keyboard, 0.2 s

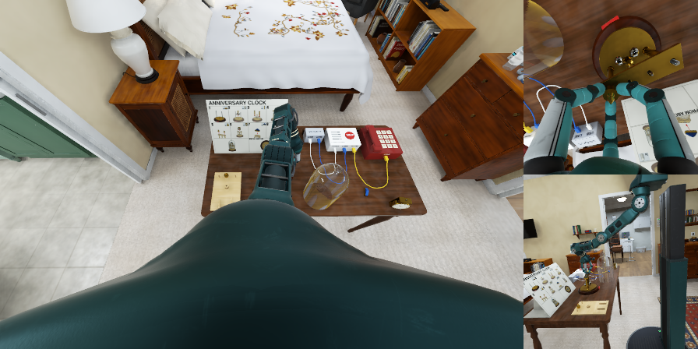R 131 722 469, 0 100 0, -66 0 75, 21, tips 0 -19 152, 16 10 152, -16 9 152. Base. Head -3 62. Camera 877, 0 89 46, 100 0 0

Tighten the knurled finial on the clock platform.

> q15 thumb 0 -3 -1 index 2 0 0 middle -2 0 0
